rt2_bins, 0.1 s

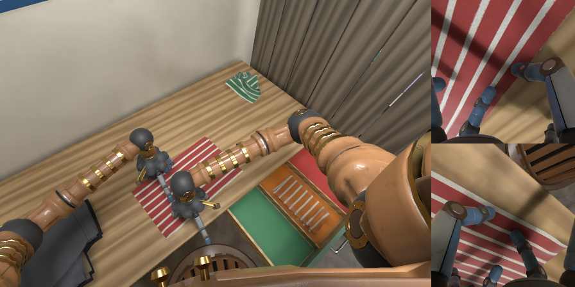R 372 14 839, 0 0 -100, -25 97 0, 44, tips 0 -31 179, 146 0 158, 0 32 179, -146 0 158. L 571 127 839, 0 0 -100, -25 97 0, 44, tips 0 32 179, 146 0 158, 0 -32 178, -145 0 159. Base. Head -15 57. Camera 104 -17 1739, 52 -14 -84, -26 -97 0

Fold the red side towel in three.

0 128 128 127 128 128 128 197 128 128 128 128 128 128 128 128 128 128 128 128 128 128 127 128 128 128 197 128 128 128 128 128 128 128 128 128 128 128 128 128 128 128 128 128
